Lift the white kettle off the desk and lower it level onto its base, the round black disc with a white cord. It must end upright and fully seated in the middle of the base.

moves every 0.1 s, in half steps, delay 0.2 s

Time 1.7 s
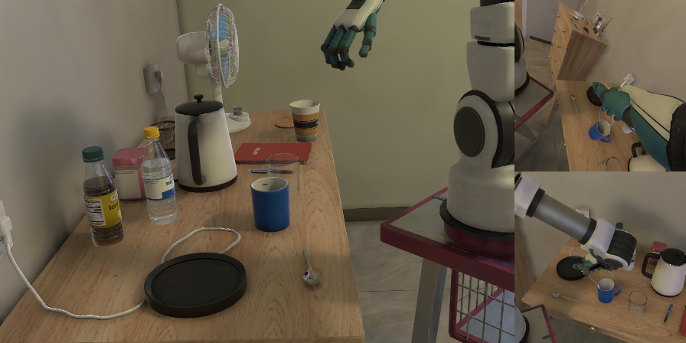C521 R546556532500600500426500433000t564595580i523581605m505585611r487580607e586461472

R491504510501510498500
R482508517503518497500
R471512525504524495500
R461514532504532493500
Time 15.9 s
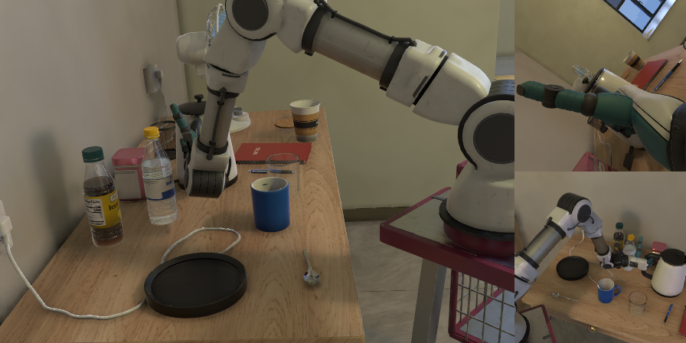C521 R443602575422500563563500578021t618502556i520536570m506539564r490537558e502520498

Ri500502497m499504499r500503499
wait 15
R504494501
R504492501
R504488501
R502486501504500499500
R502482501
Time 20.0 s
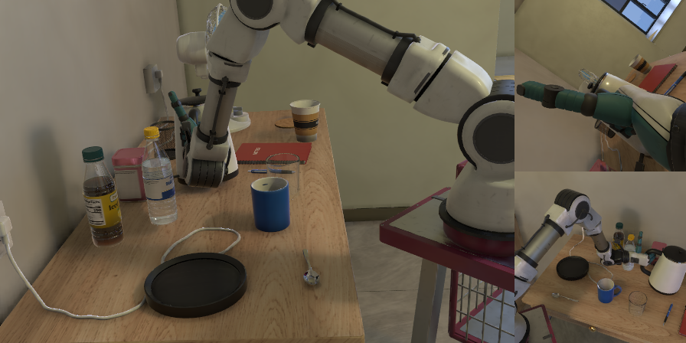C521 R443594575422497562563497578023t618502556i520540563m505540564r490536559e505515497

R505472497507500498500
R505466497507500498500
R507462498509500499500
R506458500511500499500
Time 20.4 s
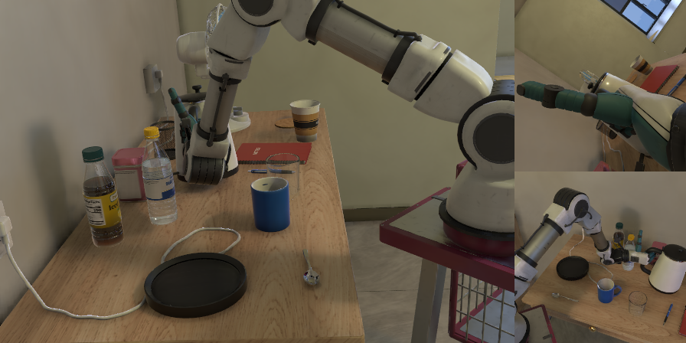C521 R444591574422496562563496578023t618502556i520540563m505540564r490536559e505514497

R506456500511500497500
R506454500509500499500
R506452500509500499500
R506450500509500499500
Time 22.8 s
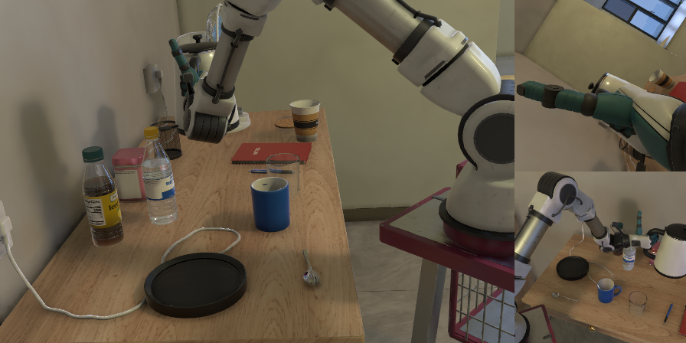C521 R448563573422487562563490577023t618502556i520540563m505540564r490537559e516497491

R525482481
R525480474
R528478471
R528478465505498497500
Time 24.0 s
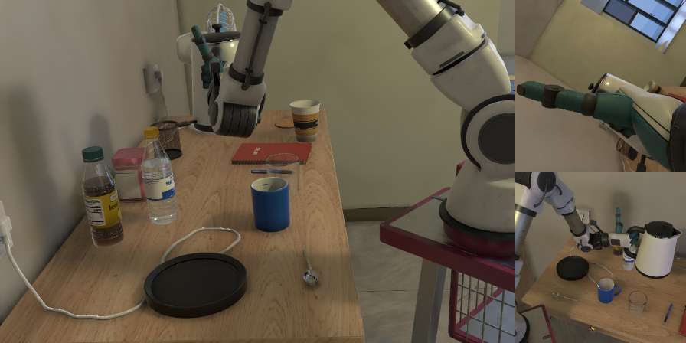C521 R462554552421487560561490578023t618502556i520540563m505540564r490537559e527484480

R522482431e520482477
R520484429503496497500
R516486428503496497500
R513488424505494497500
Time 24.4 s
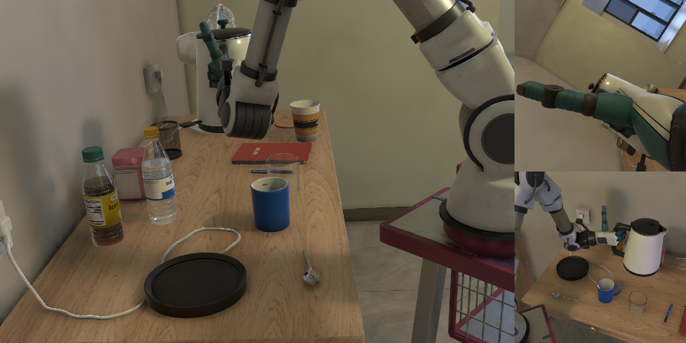C521 R467551538420487558559490580023t618502556i520540563m505540564r490537559e531479474

R512492422505494497500
R511494419504492499500
R511496418504492499500
R509496419505492497500
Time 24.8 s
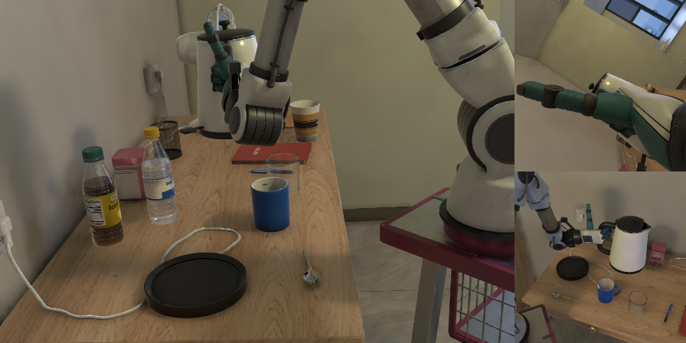C521 R470550523418487555556490582023t618502556i520540563m505540564r490537559e534476468

R503496423505492497500
R501498423503492497500
R502502419503492499500
R502504421504490499500e484510476
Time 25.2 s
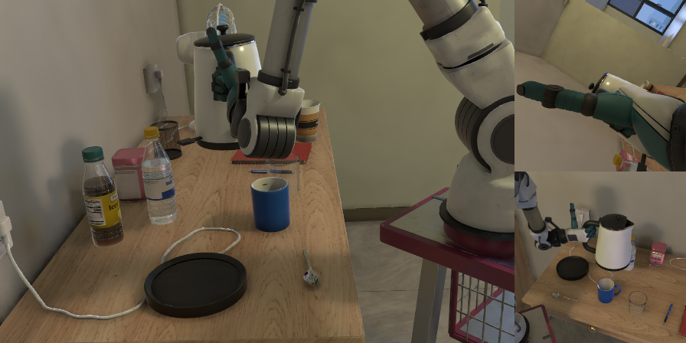C521 R471550506415486550552490585023t618502556i520540564m505540564r490537559e535476461

R497506422505490497500
R496508427505490497500
R496510427504490499500
R495512429504488499500
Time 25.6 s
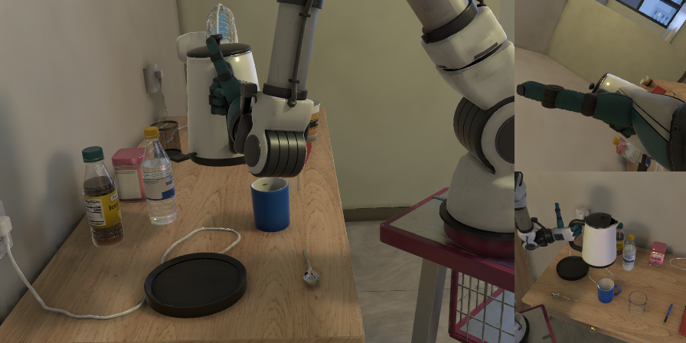C521 R470552489412486545546490588023t618502556i520540563m505540564r490537559e533477455

R492512431505488497500e479518460
R493516435505488497500e483520448
R495520436505488497500e486522439
R495522442504488499500e485524441
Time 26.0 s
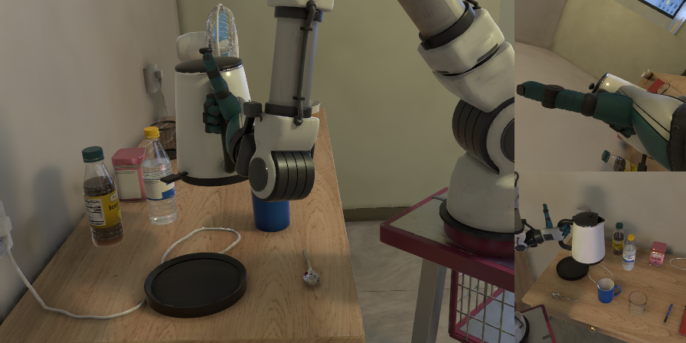C521 R468556474409486538539490591023t618502556i520540563m505540564r490537559e530480448

R492524445504488499500e481526448
R491526449504490499500e484528445
R493528450505490497500e485528447
R495528455505488497500e482530457
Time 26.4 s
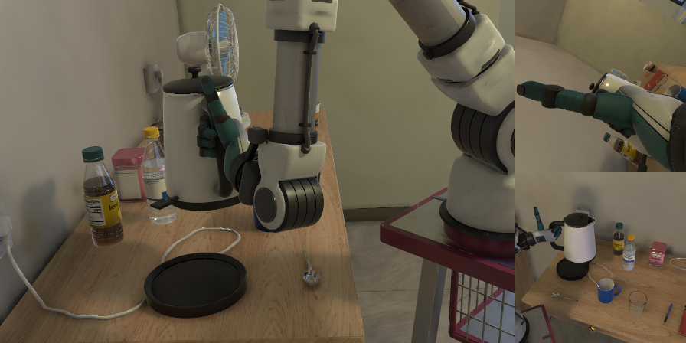C521 R466562461406485530532490594023t618502556i520540564m505540564r490537559e527484437

R495530463505488497500e484532457
R494532467504490499500e486534450
R494532471504490499500e485534455
R499530477504490499500
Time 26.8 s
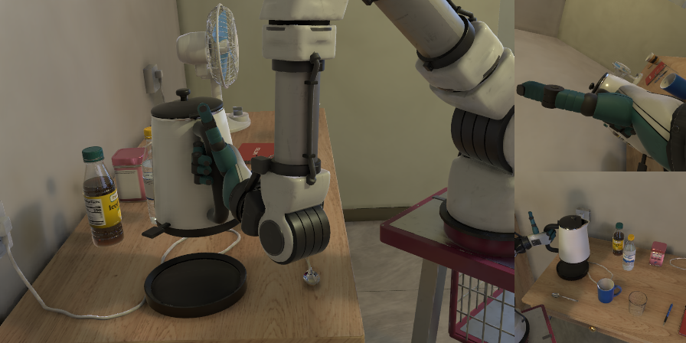C521 R464569451404485522524490597023t618502556i520540564m505540564r490537559e523490427

R502530482505492497500
R502528486505492497500e487532469
R501526490504492499500e494530460
R504522495504494499500e494528465
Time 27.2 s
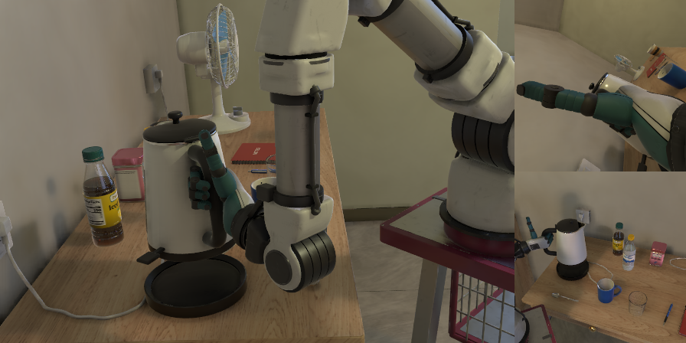C521 R463577446402485516518490598023t618502556i520540563m505540564r490537559e520497420

R506518495505496497500
R505516497505496497500
R505512497504496499500
R504506499
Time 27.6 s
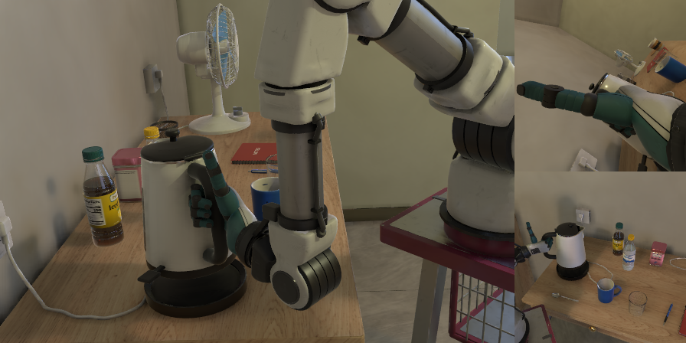C521 R463583444402485512513490599023t618502556i520540563m505540564r490537559e519502413

R506500502
R504496501
hold
hold
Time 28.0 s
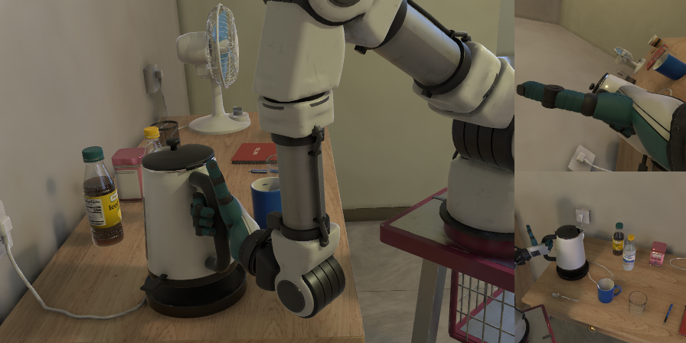C521 R464586444402485510511491599023t618502556i520540564m505540564r490537559e517505412

R504494501506498500500
hold
hold
R503494499
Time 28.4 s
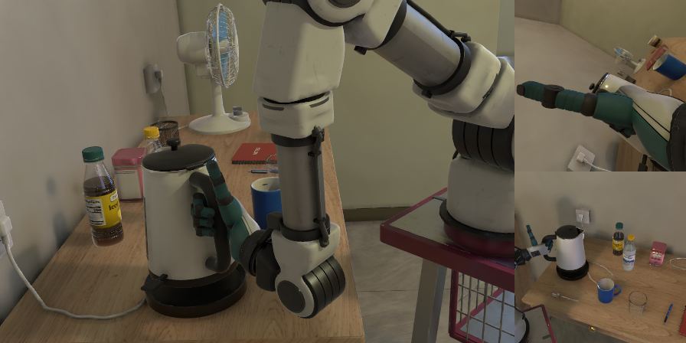C521 R464586444402485509511490599023t618502556i520540564m505540564r490537559e517505412

R503496499
R504500499
R504504499
R504506501506500502500
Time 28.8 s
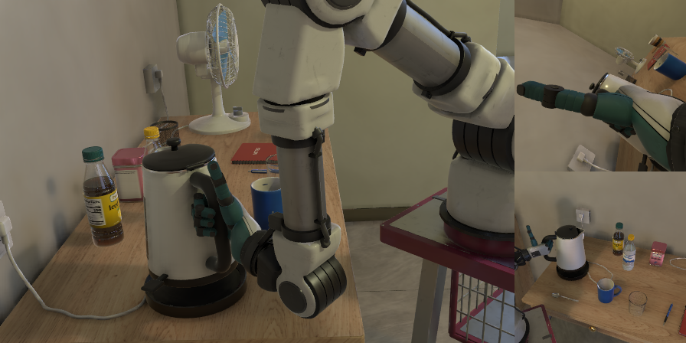C521 R464586444402485509510490599023t618502556i520540564m505540564r490537559e517505412

R502508501e498520479
R502508501e503520471
R504508501506500500500e505520472
R503508503e498520480
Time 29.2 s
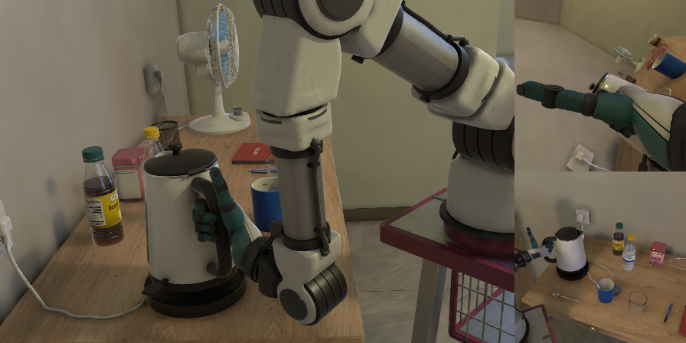C521 R464588444402484509511490599023t618502556i520540563m505540564r490537559e516508410

R504510501
R503508499506502502500
R503506499
R502502501
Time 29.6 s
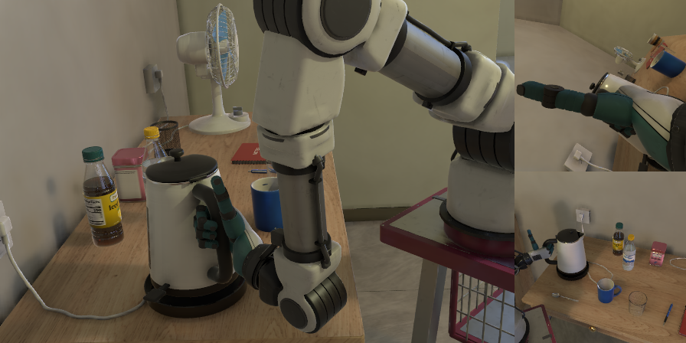C521 R464592444402484509511489599023t618502556i520540564m505540564r490537559e516512406

R504500501
hold
hold
hold
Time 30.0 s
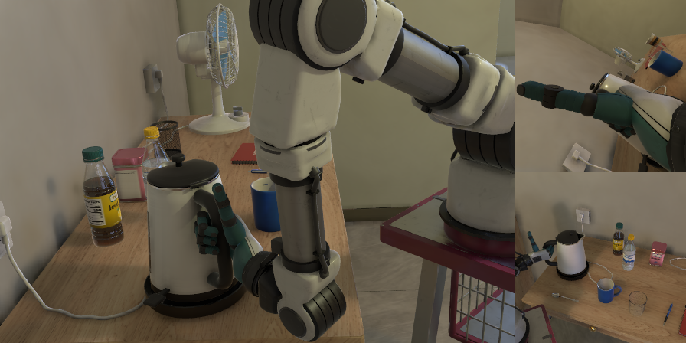C521 R464593444402483510512489599023t618502556i520540564m505540564r490537559e515514405

hold
hold
R502498501
R502500501
R500500500
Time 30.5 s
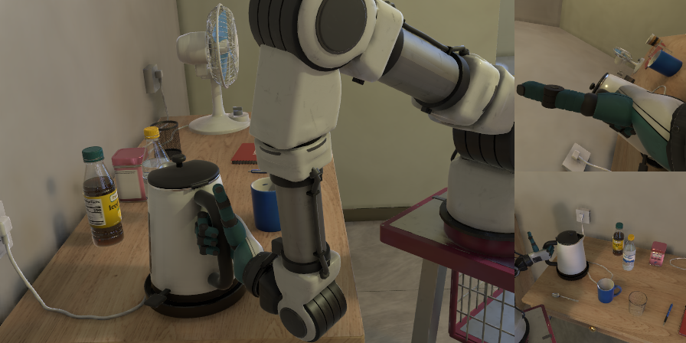C521 R464594444402483510512489599023t618502556i520540564m505540564r490537559e515515405

R500500500
R500500500
R502500501
hold
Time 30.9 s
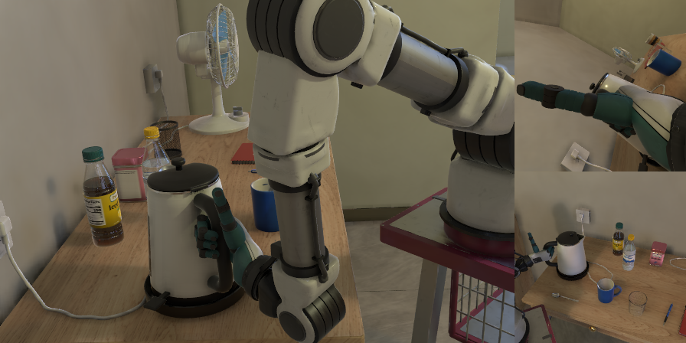C521 R464595444402483510512489599023t618502556i520540564m505540564r490537559e514516405

R502500501
R502500501
R502500501502498501500
R502502501500498500500
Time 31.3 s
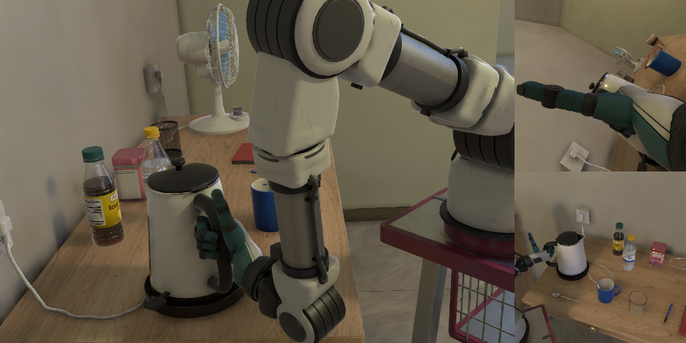C521 R464596444402484510512488599023t618502556i520540563m505540564r490537560e514516405

R502502501498500499500
hold
R501502503499498502500
hold
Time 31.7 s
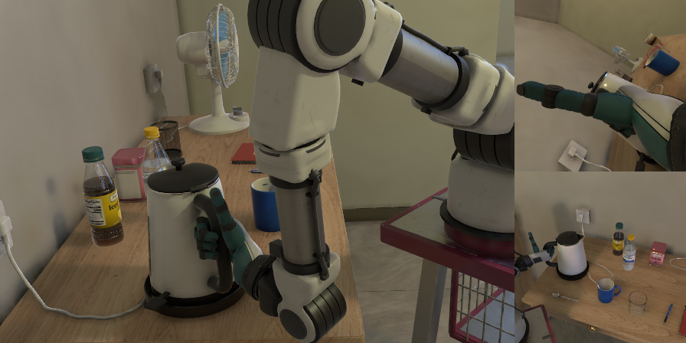C521 R464596444402486510511490599023t618502556i520540563m505540564r490537560e514515405

R504502501501500503500
hold
hold
R502502501i500497503m500499505r500499506
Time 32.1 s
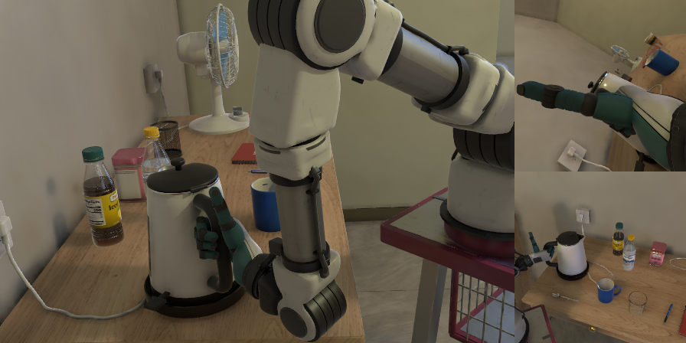C521 R464596444401487510511491599023t618502556i520540563m505540564r490537560e514514406

Ri500498504m500501508r500500508
Ri501499506m501501508r500501508
Ri502501508m501502509r500501508
Ri502501508m500502509r500502508
R503500499495500503500i500499505m500501507r500502509
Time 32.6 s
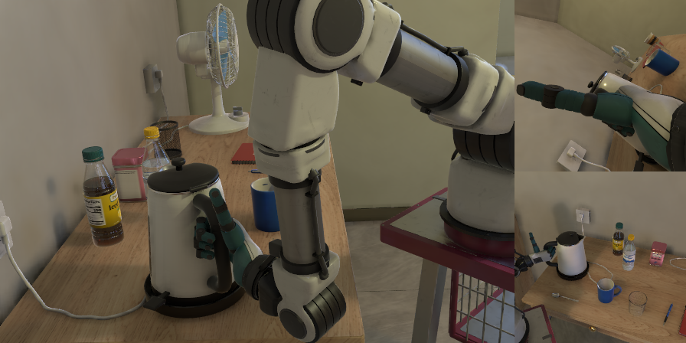C521 R464596444401486510511490599022t618502556i520538568m506540571r490537567e514515405

Ri499497502m500500506r500501507
Ri499497502m500499504r500500505
Ri499498503m500499504r500499504
Ri499498503m500499504r500499504
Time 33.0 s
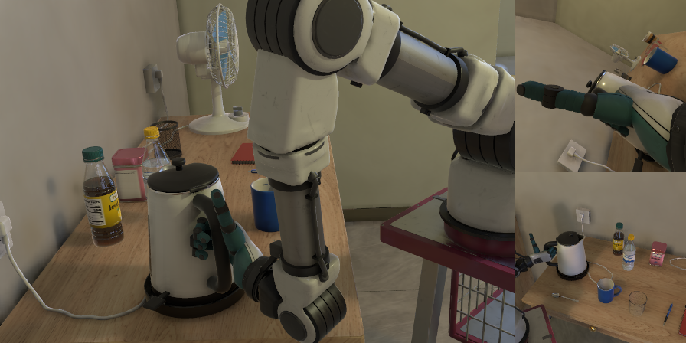C521 R464597444402485510511492599022t618502556i521537576m506541582r490538578e514516405

Ri499498504m500499504r500499504
Ri500499504m500499504r500499504
Ri500499504m500499504r500500504
Ri500499504m500499504r500500504
Ri500499504m500500505r500500504
Ri500499504m500500505r500500504
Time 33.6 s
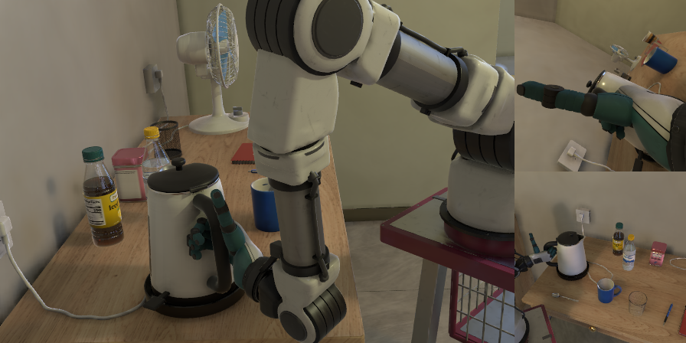C521 R464597444402485510511492599019t618502556i520533583m506539591r490537587e514516405

Ri500500504m500500505r500500504
Ri500500504m500500505r500500504
Ri500500504m499500505r500500504
Ri500500504m499500505r500500504
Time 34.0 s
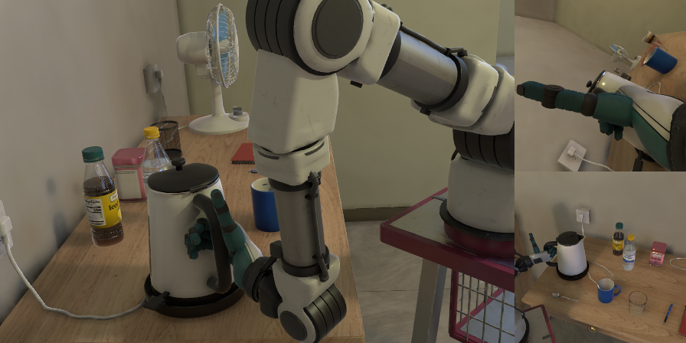C521 R464597444402485510511492599019t618502556i520532589m506539597r490537593e514516405

Ri500500504m500501505r500501504
Ri500500504m500501505r500501504
Ri500501504m500501505r500501504
Ri500501504m500502505r500501504
Ri500501504m500502505r500501504
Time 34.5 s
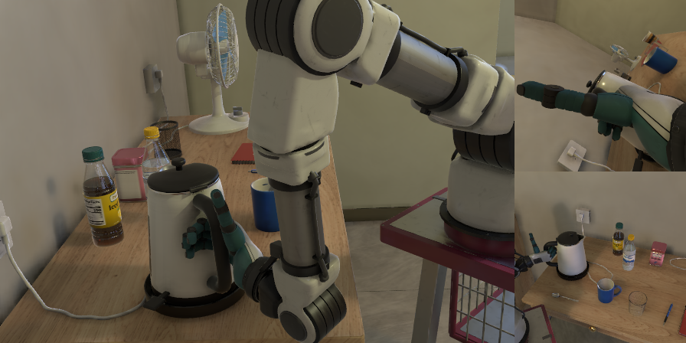C521 R464597444402485510511492599019t618502556i520532596m505540606r490538600e514516405

Ri500501504m500502505r500501504
Ri500501504r500502504
Ri500501504m500501502r500502504
Ri500501504r500502504
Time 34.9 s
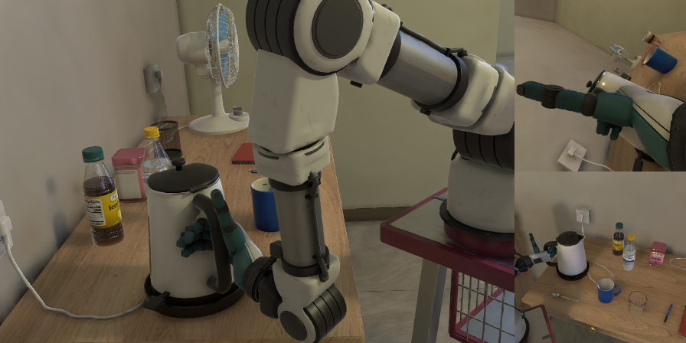C521 R464597444402485510511492599021t618502556i520534601m505542613r490539605e514516405

Ri500502504r500501503
Ri500502504r500501502
Ri500502504
Ri500502504
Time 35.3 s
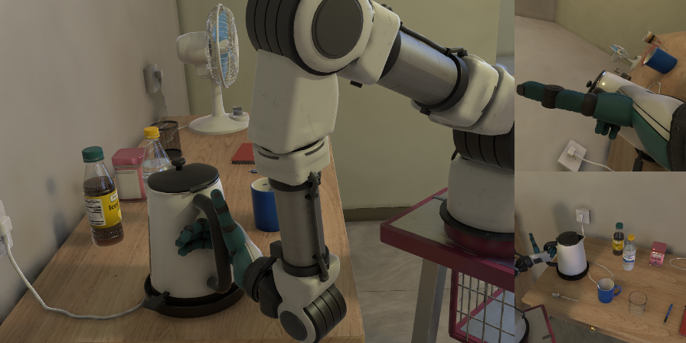C521 R464597444402485510511492599022t618502556i520536607m505543614r490542610e514516405

Ri500502504
Ri500502504
Ri500503504
Ri500503504
Ri500503503
R504496501
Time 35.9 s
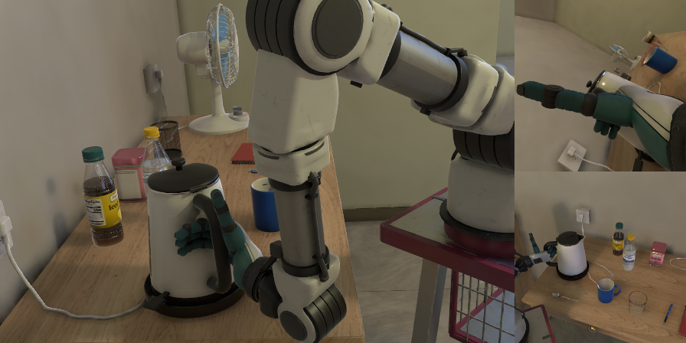C521 R464597444402485510511492599025t618502556i520541616m505543614r490542611e514516405

R508496502
R511498504498502499500
R515498507498504499500
R518498510497508497500
R519500512495508496500
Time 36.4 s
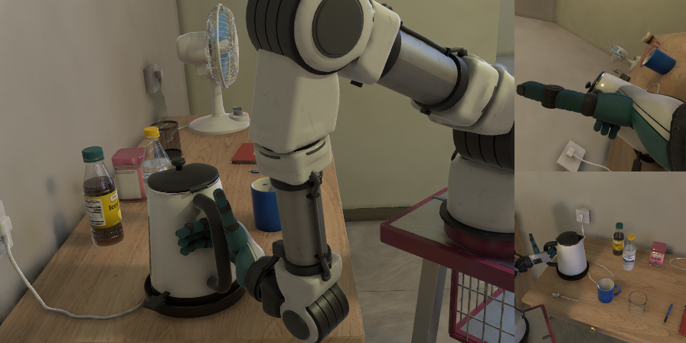C521 R465597445402486510512493599026t618502556i520543617m505543614r490542611e514516405

R521500513494510494500
R524500516494512492500
R526498517492514491500
R529498515492514491500
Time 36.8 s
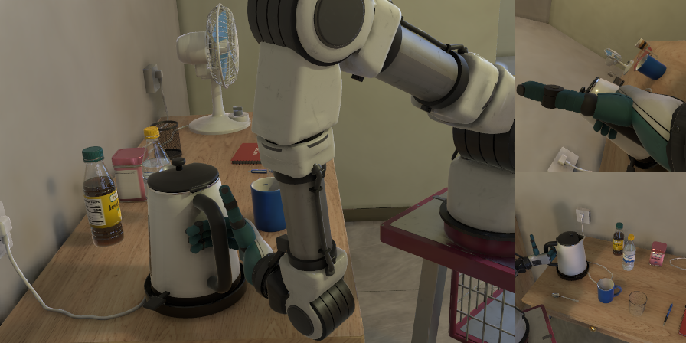C521 R469598448402490517518496598026t618502556i520543617m505543614r490542611e514514406

R531498516492514491500
R531498514494514492500
R532498512495514494500
R531500508497512495500
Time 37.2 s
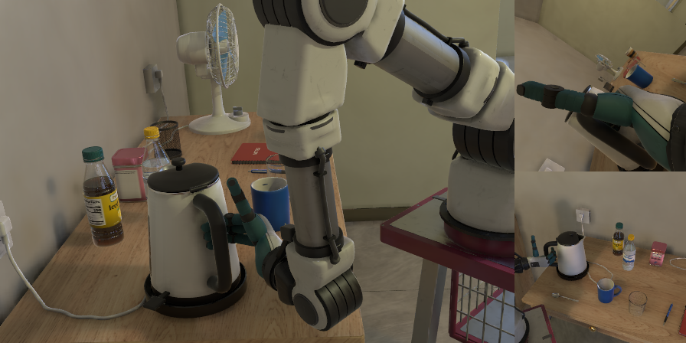C521 R474598451404497527527499596026t618502556i520543617m505543614r490542611e516509409

R530498503499512497500e499500502
R531496501500512500500
R532494504500514500500
R535492509500516500500
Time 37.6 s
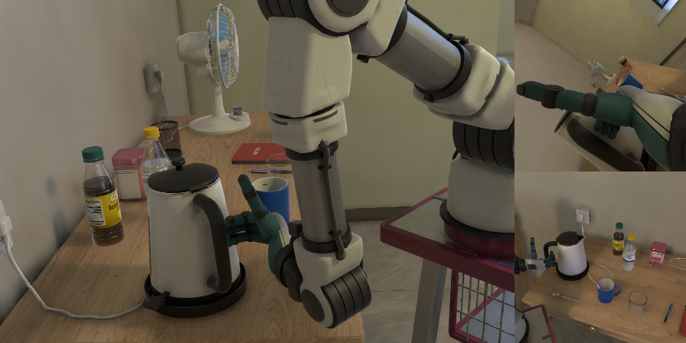C521 R481599453407501536536500593026t618502556i520543617m505543614r490542611e517508410

R539486514500518500500
R543478516499520502500
R546470514499522502500
R546464512502522501500
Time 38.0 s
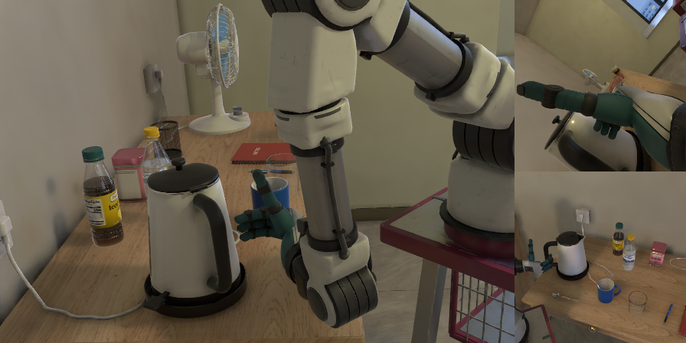C521 R488597456411501546546500589026t618502556i520543617m505543614r490542611e518506410

R547456511502522501500e519464521
R548452509500522500500
R543452509500520500500
R538454506500516500500
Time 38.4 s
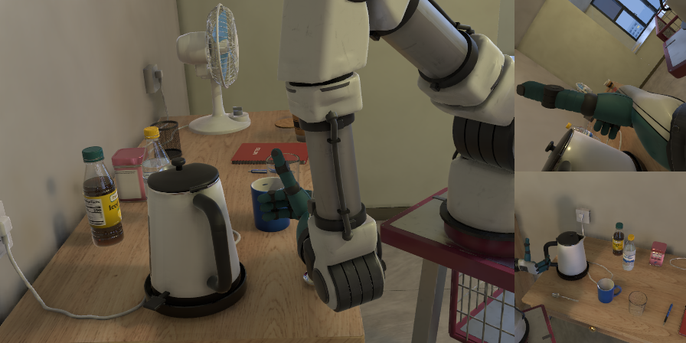C521 R498590458419500559559500581026t618502556i520543617m505543614r490542611e522500412

R530456503500514500500
R524460503501512503500
R520468502501510503500
R516478501
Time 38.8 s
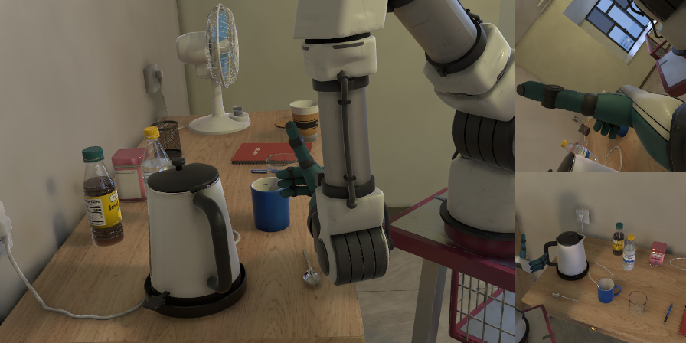C521 R505581460426501568568500574026t618502556i520543617m505543614r490542611e528491417

R513486500500504500500
hold
R502496501
hold
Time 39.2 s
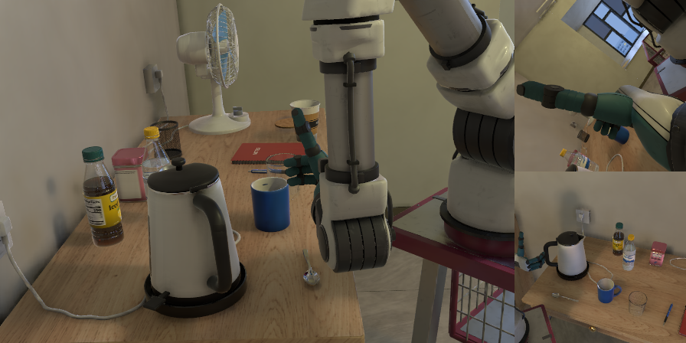C521 R508578460429500571571500571026t618502556i520543617m505543614r490542611e532488419

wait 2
Rt500500501i500502501
Rt491493517i501512506m500505503r500501501
Rt468485542i501531510m499518509r498513508
Rt439484555i501546508m499539512r497532513
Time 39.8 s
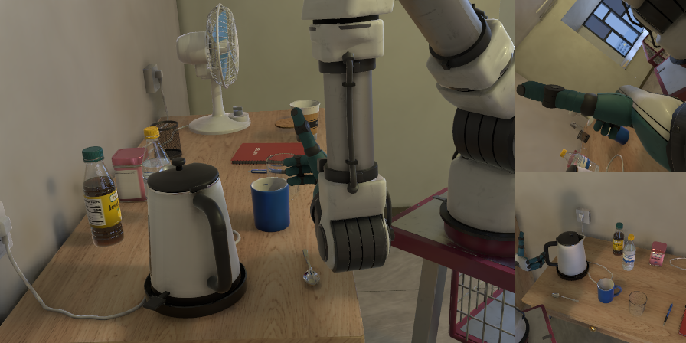C521 R507577460429500571571500571027t618502557i520544618m505543614r490542611e532488419

Rt414493546i500543502m499550508r498549510
Ri500528497m500537503r499546503
Ri500515496m500522499
Rt489502501m500511498r500515497
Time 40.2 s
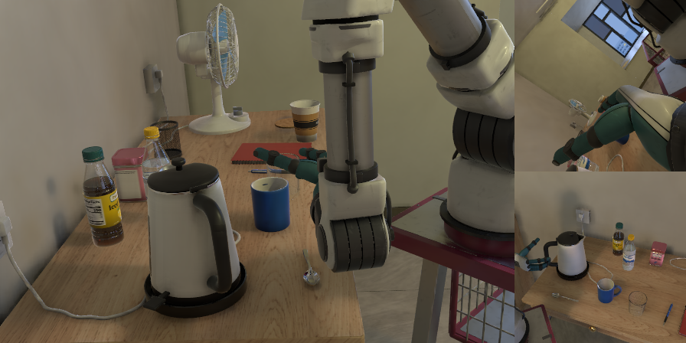C521 R507577460429500571571500571094t539484620i521595627m504590627r487584625e532488419

Rt493501500
Rt495501500
hold
hold
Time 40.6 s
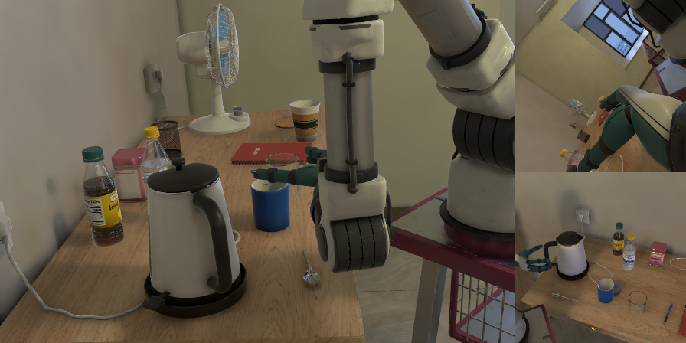C521 R507577460429500571571500571096t517487623i521602625m504606625r487606622e532488419

hold
hold
hold
hold
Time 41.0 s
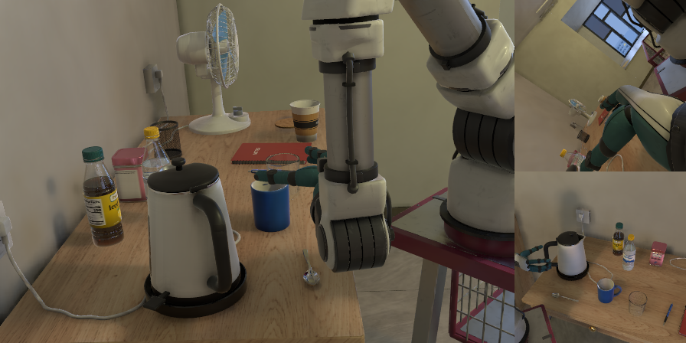C521 R507577460429500571571500571096t515488623i521602625m504606625r487607622e532488419

hold
hold
hold
hold
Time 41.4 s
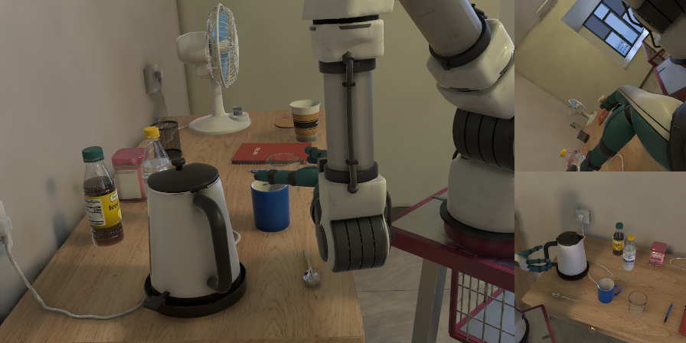C521 R507577460429500571571500571096t515488623i521602625m504606625r487607622e532488419

done
